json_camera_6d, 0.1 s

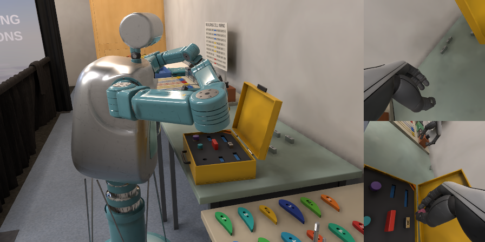R 149 -6 1146, 20 95 24, 48 -31 82, 6, tips 15 38 124, 21 59 125, 4 58 125. L 155 -143 1514, 4 95 32, -100 4 1, 30, tips 15 -24 124, 21 -69 125, 4 -69 125. Base. Camera 1347, -5 -94 -33
{"right": {"position": [0.149, -0.006, 1.146], "rotation": [-0.852, 0.048, 0.522, 0.485, -0.306, 0.819], "gripper": 0.006, "thumb": [0.015, 0.038, 0.124], "index": [0.021, 0.059, 0.125], "middle": [0.004, 0.058, 0.125]}, "left": {"position": [0.155, -0.143, 1.514], "rotation": [0.005, 0.324, -0.946, -0.999, 0.040, 0.009], "gripper": 0.030, "thumb": [0.015, -0.024, 0.124], "index": [0.021, -0.069, 0.125], "middle": [0.004, -0.069, 0.125]}, "base": [0.000, 0.000, 0.000]}

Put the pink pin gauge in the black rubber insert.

{"right": {"position": [0.149, -0.006, 1.146], "rotation": [-0.852, 0.048, 0.522, 0.485, -0.305, 0.820], "gripper": 0.000, "thumb": [0.015, 0.045, 0.122], "index": [0.021, 0.054, 0.123], "middle": [0.004, 0.055, 0.124]}, "left": {"position": [0.154, -0.143, 1.514], "rotation": [0.005, 0.324, -0.946, -0.999, 0.042, 0.009], "gripper": 0.030, "thumb": [0.015, -0.025, 0.124], "index": [0.021, -0.069, 0.125], "middle": [0.004, -0.069, 0.125]}, "base": [-0.008, 0.016, -0.119]}
